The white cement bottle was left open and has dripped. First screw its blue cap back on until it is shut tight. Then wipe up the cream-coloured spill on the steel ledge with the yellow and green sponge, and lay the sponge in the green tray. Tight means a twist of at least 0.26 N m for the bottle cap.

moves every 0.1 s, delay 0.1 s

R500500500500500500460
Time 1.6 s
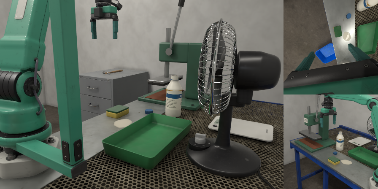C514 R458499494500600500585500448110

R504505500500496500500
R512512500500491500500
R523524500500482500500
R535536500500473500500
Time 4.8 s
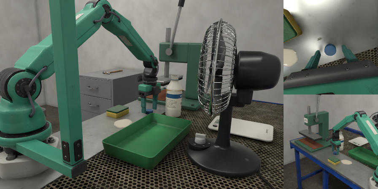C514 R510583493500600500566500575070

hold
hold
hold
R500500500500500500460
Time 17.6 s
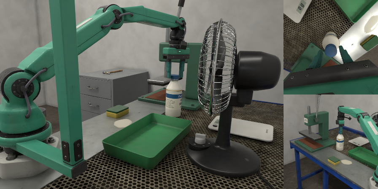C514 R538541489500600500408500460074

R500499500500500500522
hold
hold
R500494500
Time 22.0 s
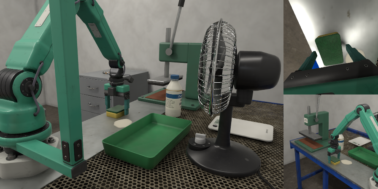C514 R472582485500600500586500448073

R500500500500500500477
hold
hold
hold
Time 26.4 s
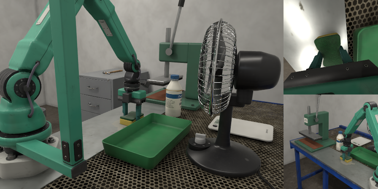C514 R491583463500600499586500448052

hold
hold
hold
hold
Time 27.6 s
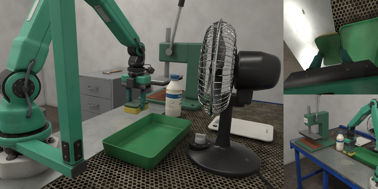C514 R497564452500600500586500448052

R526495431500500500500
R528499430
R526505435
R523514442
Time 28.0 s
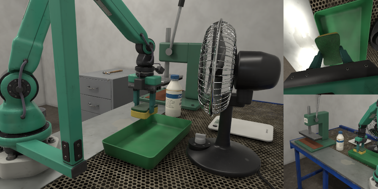C514 R505564430500600500586500448052

R516525457
R510533473
R505537487
R502536496
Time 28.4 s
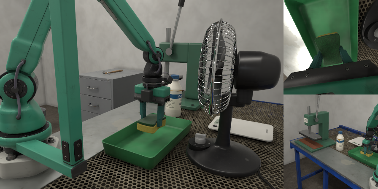C514 R509573419500600500586500448052

R501531499
R501525500
hold
R500508500
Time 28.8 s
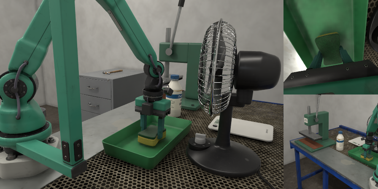C514 R510581419500600500586500448052

hold
hold
hold
R500501500500500500536
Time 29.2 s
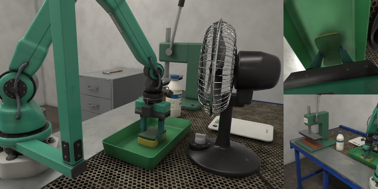C514 R510582419500600500586500448052

hold
hold
hold
hold
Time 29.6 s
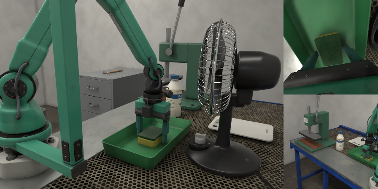C514 R510582419500600500586500448088

hold
R500498500
R500492500
R500483500
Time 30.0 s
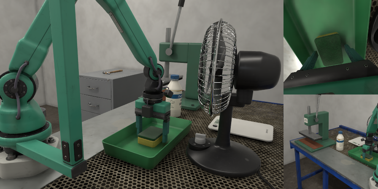C514 R510581419500600500586500448088

R500469500
R500458500
R500450500
R500448500
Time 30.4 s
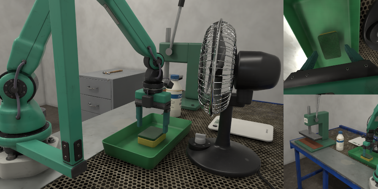C514 R510570419500600500586500448088

R501452500
R501458500
R500468500
R499477500
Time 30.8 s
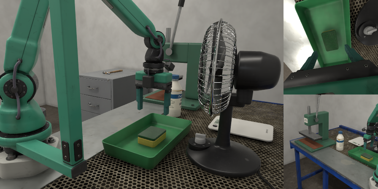C514 R510555419500600500586500448088

R498487500
hold
hold
hold
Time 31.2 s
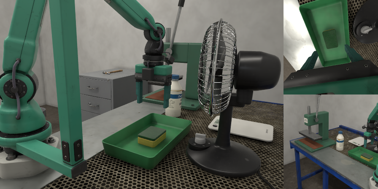C514 R509552419500600500586500448088

hold
hold
hold
hold
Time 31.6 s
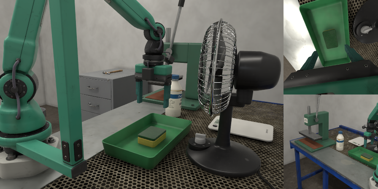C514 R509552419500600500586500448088

hold
hold
hold
hold
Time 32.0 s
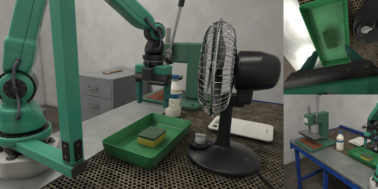C514 R509552419500600500586500448088

hold
hold
hold
hold
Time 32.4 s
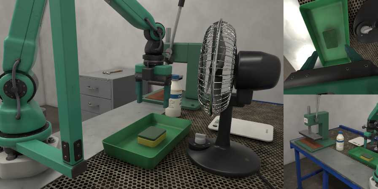C514 R509552419500600500586500448088

hold
hold
hold
hold
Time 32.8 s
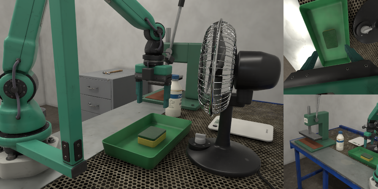C514 R509552419500600500586500448088

done
